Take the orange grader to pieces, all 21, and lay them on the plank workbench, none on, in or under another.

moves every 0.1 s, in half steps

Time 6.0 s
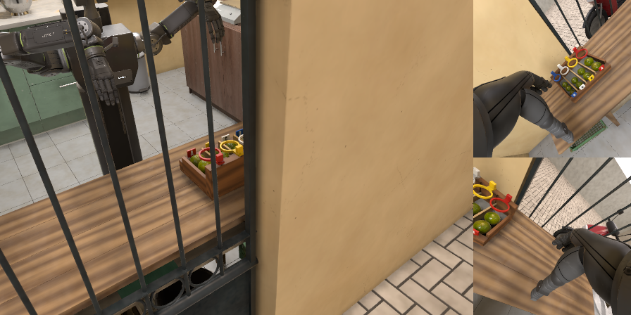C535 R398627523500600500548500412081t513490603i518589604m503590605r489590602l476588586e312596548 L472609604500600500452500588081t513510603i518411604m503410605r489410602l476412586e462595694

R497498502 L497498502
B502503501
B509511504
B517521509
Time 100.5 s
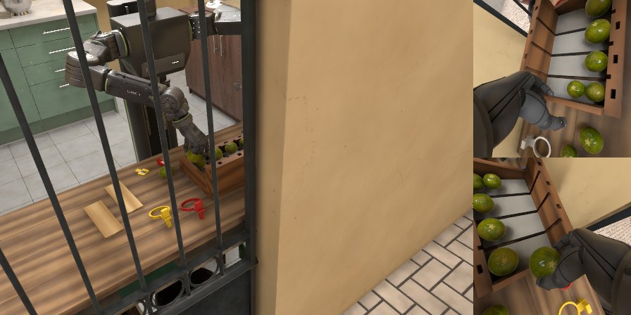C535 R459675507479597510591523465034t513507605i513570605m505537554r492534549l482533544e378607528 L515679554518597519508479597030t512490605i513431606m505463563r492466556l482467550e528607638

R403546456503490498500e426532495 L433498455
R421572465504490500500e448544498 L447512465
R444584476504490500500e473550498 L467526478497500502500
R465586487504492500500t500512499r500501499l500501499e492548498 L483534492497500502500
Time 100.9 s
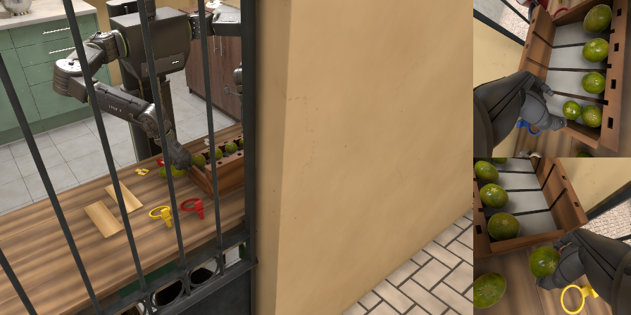C535 R447686501480597512593523471035t513507605i513570605m505538553r492534548l482534544e368613527 L507681548516597518508480598030t512490605i513431606m505463563r492466556l482467550e525607630

R482578495503492498500 L497534502
R492566498502492499500 L502528506
R496552500 L502518506
R499538503
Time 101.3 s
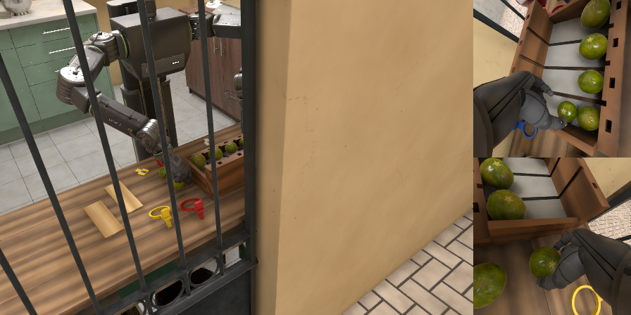C535 R445697500480597512594523475035t512507604i513570605m505538553r492535547l482535543e369620527 L507686548515597517508481598030t512490605i513431606m505463563r492466556l482467550e525610629

R499524503
hold
R499504503499500498500
hold
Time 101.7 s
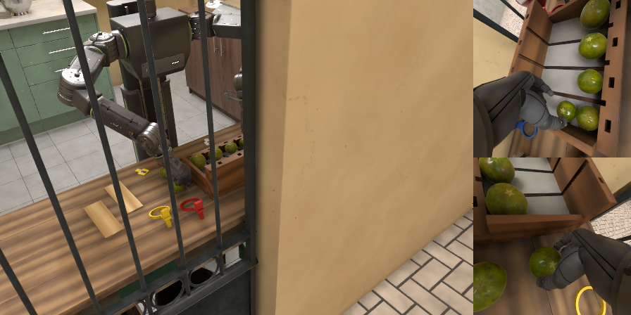C535 R445699500480597512594522475035t512506604i513569605m505538553r492535547l482535543e369621527 L507686548516597517508481598030t512490605i513431606m505463563r492466556l482467550e525610629

hold
L501500502
Rt501509500i500491499r500501500 L501502502
Rt500503500i500497500r500501500 L503510505
Rt500499500i500501500r500499500 L504520509
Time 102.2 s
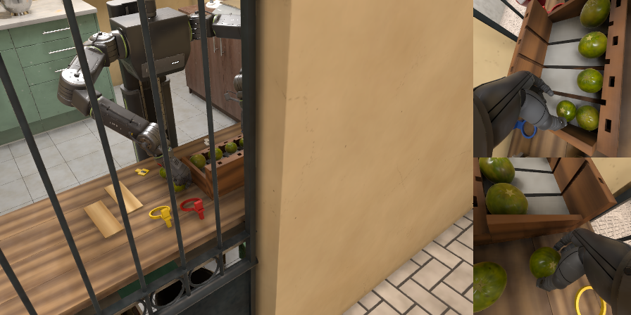C535 R445699500480597512594522475036t511505604i512570605m505538553r492536547l482535543e369621527 L507687548516597517508481598030t512490605i513431606m505463563r492466556l482467550e525611629

Rt500499500i500502500r500499500 L505532511501500502500
Rt500499500i500502500 L506540513
Rt500498500i500503500 L506538510
Rt500495500i500507500m500500501r500500501l500500501 L505530508e499510498
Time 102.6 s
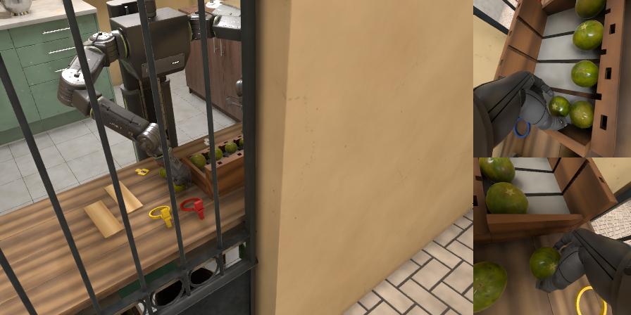C535 R445700500480597512594522475040t511502604i512573605m505538553r492535547l482535543e369622527 L508693550515597518508481598030t512490605i513431606m505463563r492466556l482467550e525614630

Rt501491500i500510500m500499505r500498502l501498502 L503518505
Rt501494500m500500505r500499505l500498504
Rt501498500m500500505l500499503
Rt501501500m500500505r500500503l500500502
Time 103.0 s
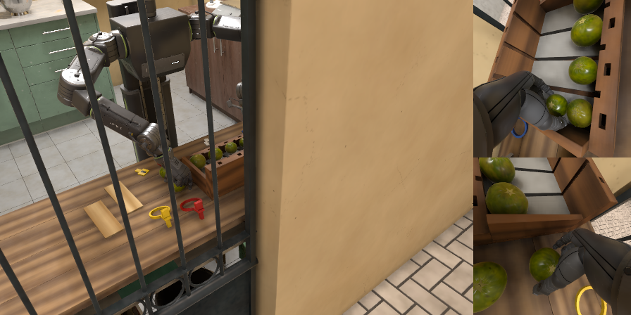C535 R445700500480597512594522475051t512496604i512582605m505537559r492534552l482533547e369622527 L508695550515597518508481598030t512490605i513431606m505463563r492466556l482467550e525614629

Rl500500501 L499498503
Rt500501500r500500502l500500501
Rm500500502l500500501
Rm500500502r499500502l500500503
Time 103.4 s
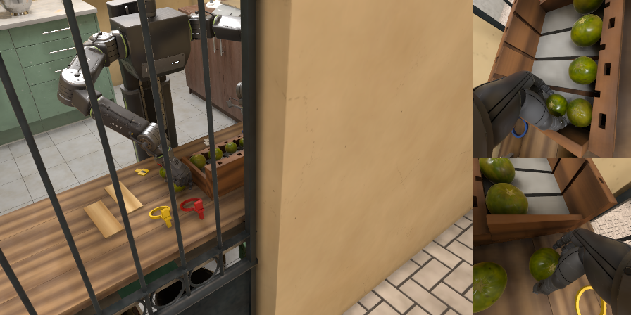C535 R445699500480597512594522475050t513497604i512582605m505537561r492534554l482533548e369621527 L508695550515597518508481598030t512490605i513431606m505463563r492466556l482467550e525614629

R499500503 L499498503
Rm500500502
hold
L499498503
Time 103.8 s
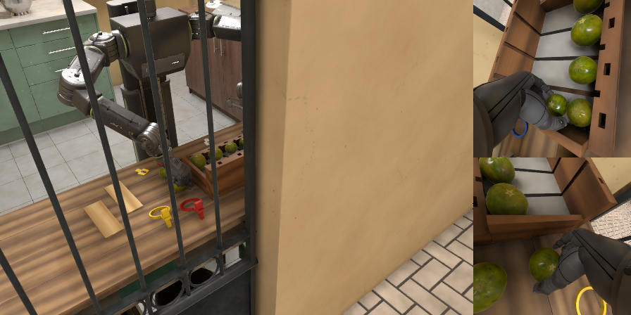C535 R445699500480597512594522475049t512497604i512582605m505536562r491534555l482533550e369621527 L508695550515597518508481598030t512490605i513431606m505463563r492466556l482467550e525614629

hold
Rm499500502
hold
R498496504t500505500i500495500m500500501 Lt501494500i500505500
R498488504t500506501i500495501m500500499l501500499 Lt501488500i500511500
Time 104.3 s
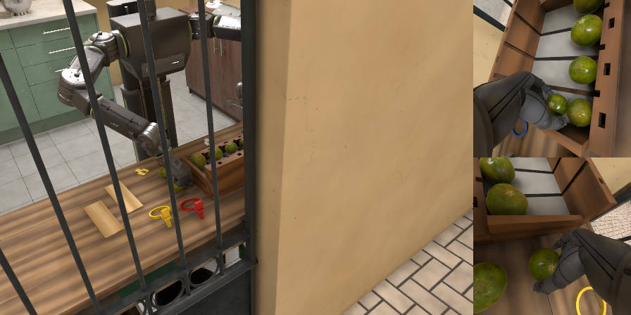C535 R445699500480597512594522475045t512500604i512579605m505536563r491534555l482533550e369621527 L508695550515597518508481598026t513487605i513434606m505463563r492466556l482467550e525614629

R498472504500498500500t500510501i500490501m501500498r500501498l501500498 Lt500488500i500512500
R499454503500496500500t501513500i501488500m500500497r500500497 Lt500499499i500502499m500500499
R499432503499492498500i501490500m500500497l501500498 Lt500495499i501505499m500500498r500500498l501500498
R502416503499486498500t500496499i500504499m500500502r500500502l500500501 Lt501490498i502510498m500500497
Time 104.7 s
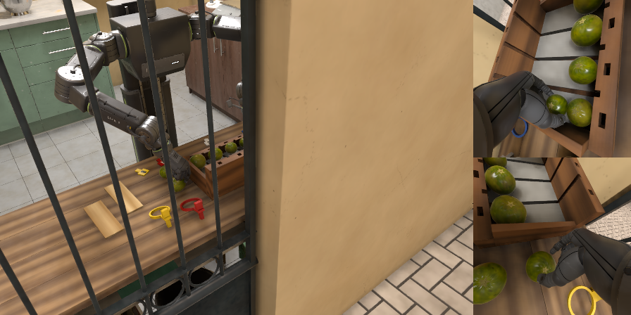C535 R445692500480597511595522477027t513512605i513567606m505536560r491534553l482533548e367619527 L508695550515597518508481598022t513485605i513436605m505463561r492466555l482467549e525614629

R509408513498480497500t499491500i499509500r500500502e491462501 L499496503i501510498m500500497r500500497
R521408529498478497500 L498488501t501487498i501513498m500500497l501500498
R538426547498478497500r500500501l500500501 L496476498m500500497r500500498
R551456565498478497500 L494460494r500500498l500500498
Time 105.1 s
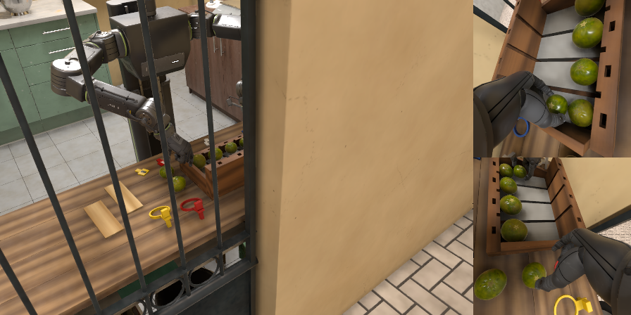C535 R449678505481598507597519489041t512503605i512576606m505536563r491534555l482533550e366613527 L508692550515597518508481598021t513484605i513437605m505463558r492466552l483467547e525613629

R561482577498476497500 L500438496500498500500m500500497r500500498l500500498
R567500583498476497500e552496500 L509414499501494502500
R569508584498476497500 L536412508502490503500m500500498r500500498l500500498
R569512584497478495500 L571430518503488505500m500500498r500500498
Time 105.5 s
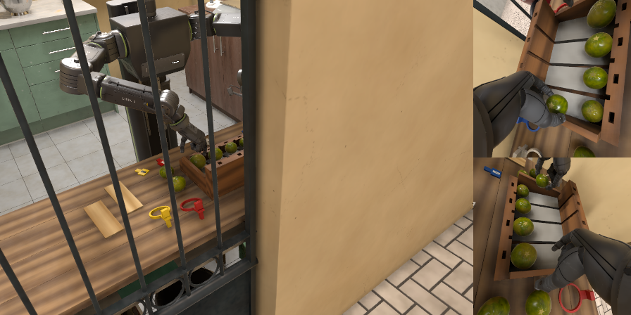C535 R460678518482598503598518502041t512502605i512576606m505536563r491534555l482533550e373611527 L511680550513597519505480598021t513484605i513437606m505463555r492466550l482467545e526608632

R569510584497478495500 L599466524502488506500
R567512583497478495500 L614504529502488506500e518516539
R565512579498476497500 L606540527502488503500m500499499r500499499l500499499e512530523
R558514572498476497500 L588566522502488503500e506540506
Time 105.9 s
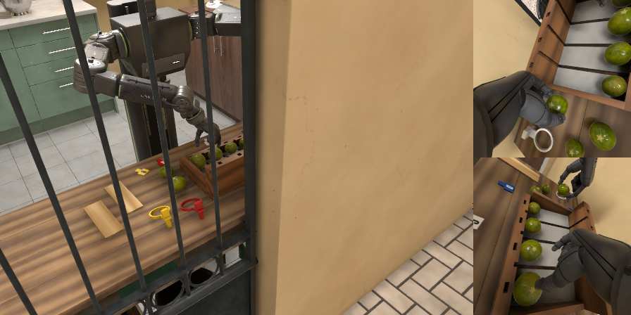C535 R470680529484599500598516512041t512502605i512576606m505536563r491534555l482533550e383612528 L526680553509597521500479598021t513484605i513437606m505463553r492466549l482467544e529609638

R545518559500478496500 L560582516502488503500e501550494
R531524544498478494500 L538586511502488503500e497548485
R516528528498484494500 L519580507502490503500r500499499l500499499
R505528516498490497500 L507568503501490502500
